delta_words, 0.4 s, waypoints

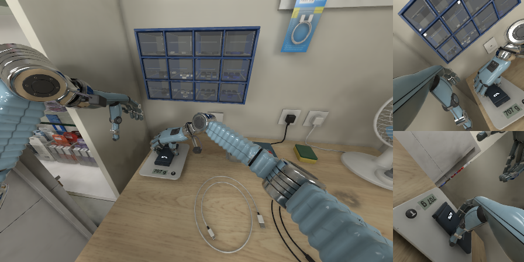R -130 397 455, 1 97 23, -99 -2 15, 66, tips 16 49 128, 24 131 127, 6 132 128, -12 127 122, -27 129 106. L -230 219 388, 0 100 0, -15 0 -99, 108, tips 16 -23 126, 25 -155 127, 6 -155 127, -11 -156 122, -28 -156 103. Camera 433, 0 53 85, 100 0 0

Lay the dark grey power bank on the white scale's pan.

R right 1 down 4 near 1 tipaway 0 open 12t500491500i500508500m500508500r500510500l500510500 L right 0
